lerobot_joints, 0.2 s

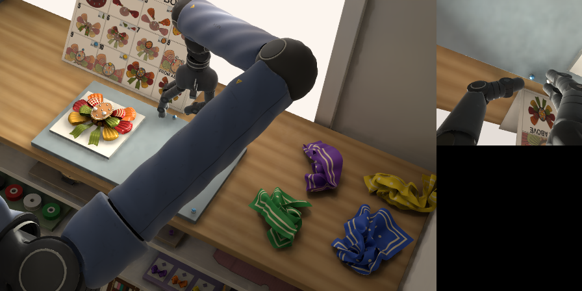R joints 119 24 -125 97 -64 23 52, 811 -121 50, 0 0 -100, -32 95 0, 45, tips 0 16 158, 15 84 175, -15 84 174. Torso joints 554. Camera -436 -730 1416, 63 27 -73, 47 -88 8
{"j1.pos": 119.2, "j2.pos": 23.6, "j3.pos": -125.2, "j4.pos": 97.0, "j5.pos": -64.4, "j6.pos": 23.5, "j7.pos": 52.1, "grip.pos": 30, "thumb_x.pos": 0.0, "thumb_y.pos": 16.0, "thumb_z.pos": 157.6, "index_x.pos": 15.2, "index_y.pos": 83.8, "index_z.pos": 175.2, "middle_x.pos": -15.2, "middle_y.pos": 83.8, "middle_z.pos": 174.0, "t1.pos": 553.8}

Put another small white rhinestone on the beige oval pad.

{"j1.pos": 119.0, "j2.pos": 23.5, "j3.pos": -125.3, "j4.pos": 96.9, "j5.pos": -64.3, "j6.pos": 23.4, "j7.pos": 52.0, "grip.pos": 30, "thumb_x.pos": 0.0, "thumb_y.pos": 16.2, "thumb_z.pos": 157.4, "index_x.pos": 15.2, "index_y.pos": 83.6, "index_z.pos": 175.4, "middle_x.pos": -15.2, "middle_y.pos": 84.0, "middle_z.pos": 173.8, "t1.pos": 553.8}
